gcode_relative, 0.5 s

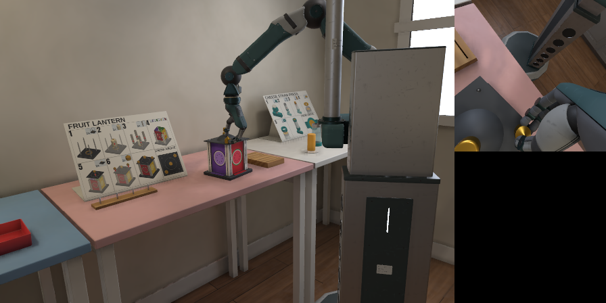R 49 551 173, 25 54 -80, -33 -73 -60, 17, tips 15 31 124, 22 61 126, 4 64 125. Base. Camera -1225 225 437, 94 25 -24, 25 -97 -4

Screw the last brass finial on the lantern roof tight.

G91 G1 X-4.6 Y3.6 Z-0.4 A0.2 B-0.1 C-54.2 S0.0
M100 (thumb) 0.8 8.0 -2.2
M100 (index) -0.4 -5.7 -1.9
M100 (middle) 0.4 -2.2 -0.9
